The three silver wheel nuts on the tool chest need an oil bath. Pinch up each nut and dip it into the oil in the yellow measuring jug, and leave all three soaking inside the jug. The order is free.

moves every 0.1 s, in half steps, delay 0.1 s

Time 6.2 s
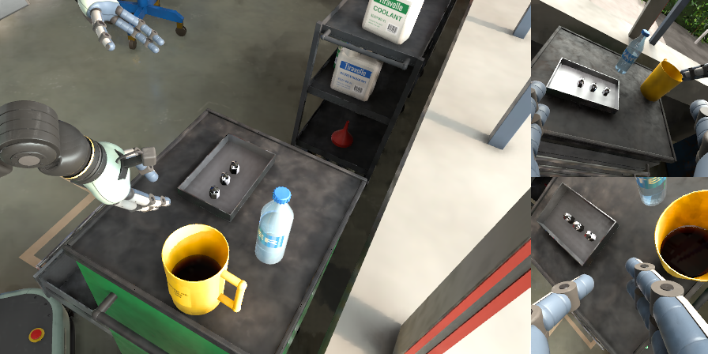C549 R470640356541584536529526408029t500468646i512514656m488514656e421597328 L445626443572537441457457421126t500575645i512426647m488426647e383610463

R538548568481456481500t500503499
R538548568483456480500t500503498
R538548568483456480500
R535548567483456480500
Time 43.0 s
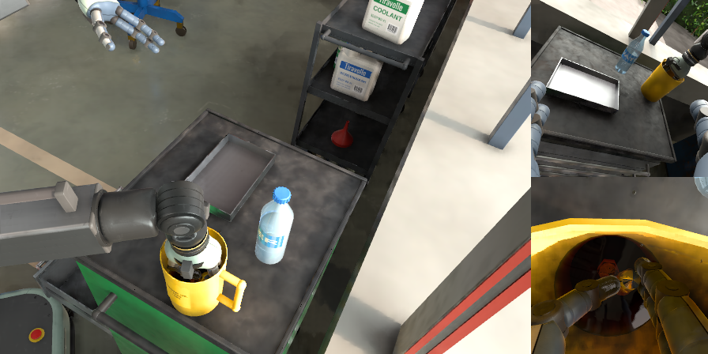C549 R490676338508599512599493489014t500493641i512522657m488525657e460619328 L445626443572537441457457421126t500575645i512426647m488426647e383610463

Rt500507496
Rt500500501i500499500
Rt500495505
R499498498t500490507
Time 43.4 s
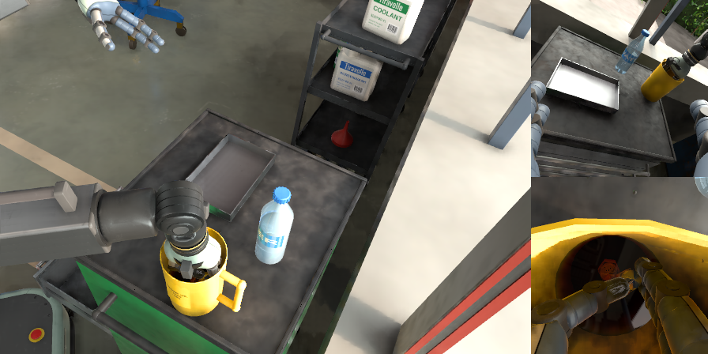C549 R490676338508599512599493489008t500499637i512523657m488526657e460619328 L445626443572537441457457421126t500575645i512426647m488426647e383610463

Rt500488507
Rt500494504
Rt500499501
Rt500504498
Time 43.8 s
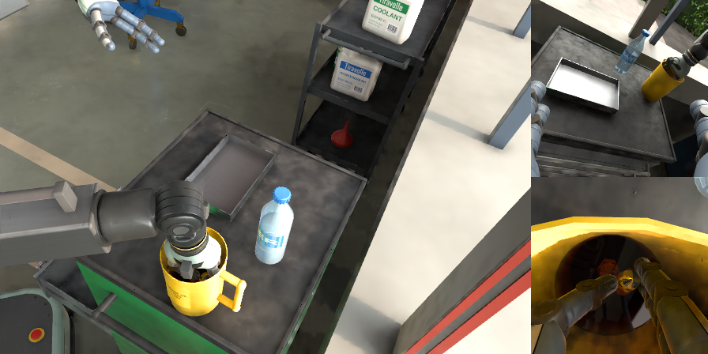C549 R490676338508599512599493489018t500489645i512522657m488526657e460619328 L445626443572537441457457421126t500575645i512426647m488426647e383610463

hold
Rt500503498
Rt500502498
Rt500496499
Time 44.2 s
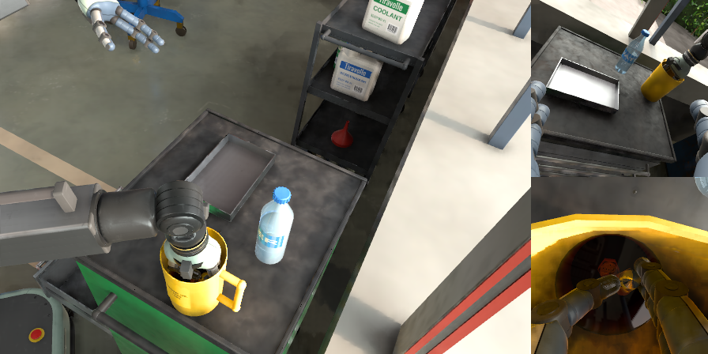C549 R490676338508599512599493489015t500492643i512522657m488526657e460619328 L445626443572537441457457421126t500575645i512426647m488426647e383610463

Rt500496499
Rt500497499
Rt500495499
Rt500493500
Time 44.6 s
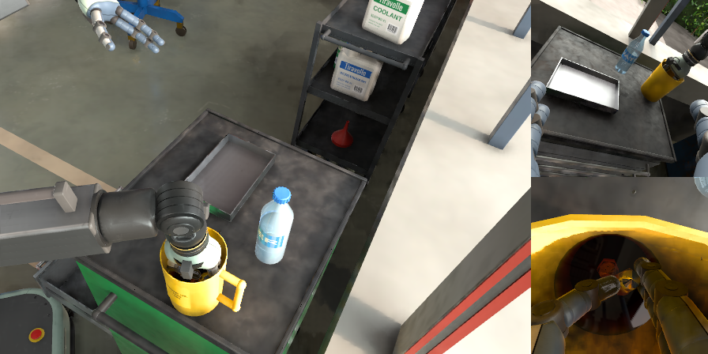C549 R490676338508599511599493489014t500492641i512522657m488525657e460619328 L445626443572537441457457421126t500575645i512426647m488426647e383610463

Rt500493500
Rt500493500
Rt500492500
Rt500490502
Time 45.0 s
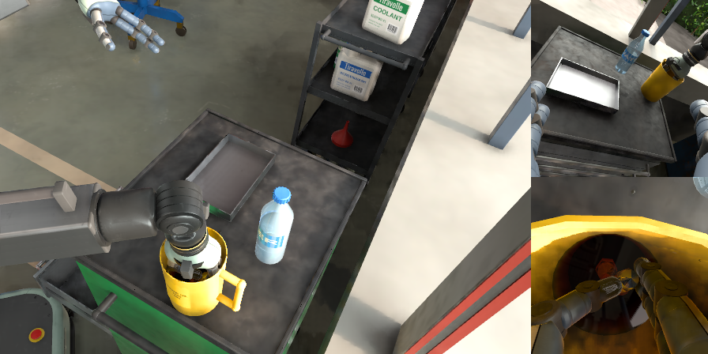C549 R490676338509599511599492489011t500494639i512522657m488522657e460619328 L445626443572537441457457421126t500575645i512426647m488426647e383610463

hold
hold
hold
hold
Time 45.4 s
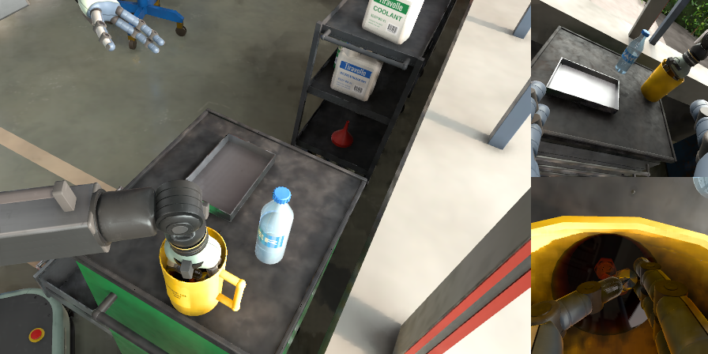C549 R490676338509599511599492489010t500494638i512521657m488521657e460619328 L445626443572537441457457421126t500575645i512426647m488426647e383610463

hold
hold
hold
hold
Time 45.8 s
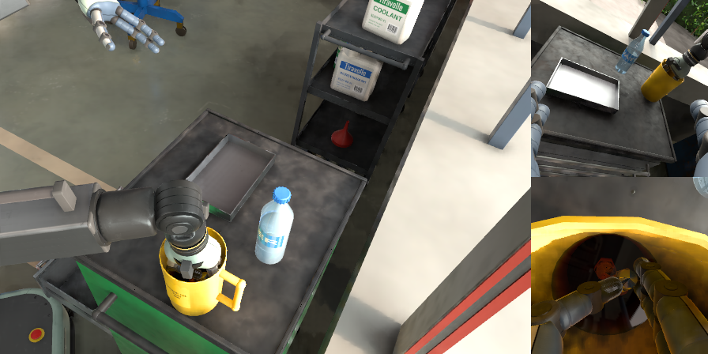C549 R490676338509599511599492489010t500494638i512521657m488521657e460619328 L445626443572537441457457421126t500575645i512426647m488426647e383610463

hold
Rt500486507m500499500
Rt500481508m500499500
Rt500481507m500501500
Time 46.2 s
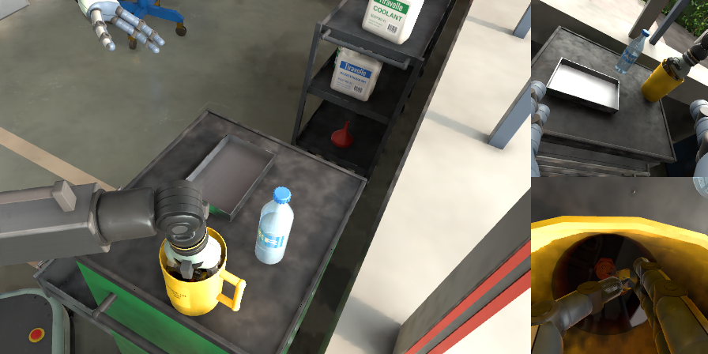C549 R490676338509599511599492489011t500493639i512521657m488520657e460619328 L445626443572537441457457421126t500575645i512426647m488426647e383610463

Rt500482505
Rt500491502i501502500
Ri501502500
Rt500496500i500501500
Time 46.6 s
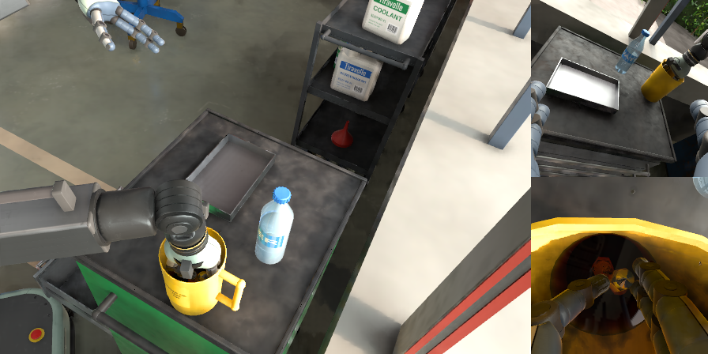C549 R490676338509599511599492489020t500481647i512521657m488517657e460619328 L445626443572537441457457421126t500575645i512426647m488426647e383610463

hold
hold
hold
Rt500493501
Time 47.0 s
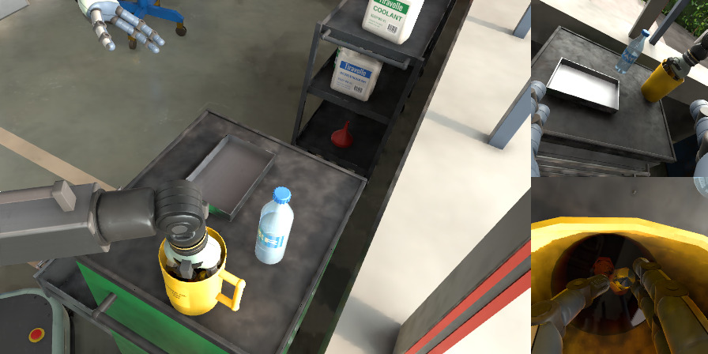C549 R490676338509599511599492489020t500482646i512521657m488518657e460619328 L445626443572537441457457421126t500575645i512426647m488426647e383610463

Rt500492502
hold
hold
Rm500504500
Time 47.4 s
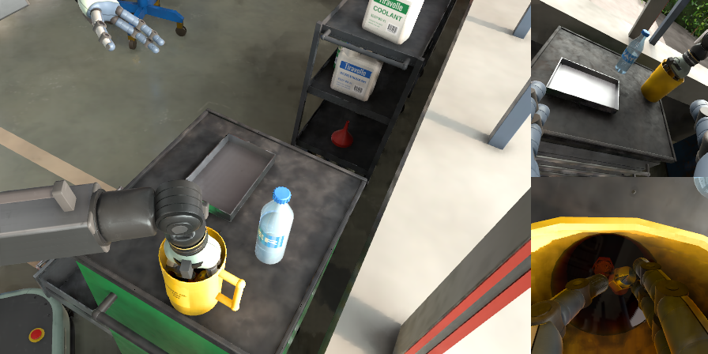C549 R490676338509599511599492489022t500480647i512521657m488518657e460619328 L445626443572537441457457421126t500575645i512426647m488426647e383610463

Rt500495500
hold
hold
Rt500530499i500489499m500489498
